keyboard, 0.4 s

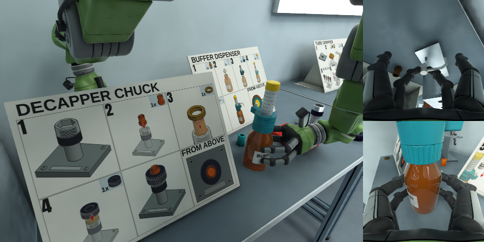R 229 338 501, -97 20 -13, -14 0 99, 61, tips 19 -39 147, 18 38 146, -18 38 146, -18 -39 146. L -245 320 605, 21 98 -6, 31 -1 95, 126, tips 18 74 146, 18 -74 147, -18 -12 149, -18 14 150. Base. Camera 402, 1 46 89, 100 -3 0

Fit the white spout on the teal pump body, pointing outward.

R> x15 L> d1 r69 s5
